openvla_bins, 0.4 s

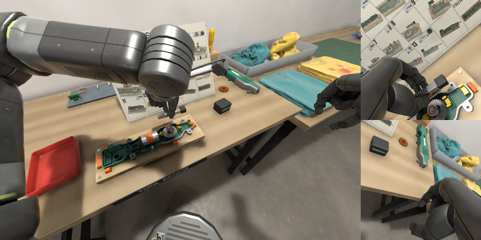R 343 -7 284, 13 66 74, -1 -75 66, 18, tips 15 24 124, 15 70 125, 6 43 74, -10 41 66, -22 39 59. L -32 -23 387, 3 67 74, 33 69 -64, 6, tips 15 -37 124, 24 -58 125, 6 -58 125, -10 -43 56, -22 -42 51. Base. Head 11 37. Camera 375, -4 -66 -75

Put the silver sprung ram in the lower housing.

129 128 128 128 128 128 46 128 128 128 128 128 128 128 128 128 128 128 128 128 128 128 157 137 137 128 117 117 0 128 128 128 128 128 128 128 128 128 128 128 128 128 128 128 128 128 128 128 128
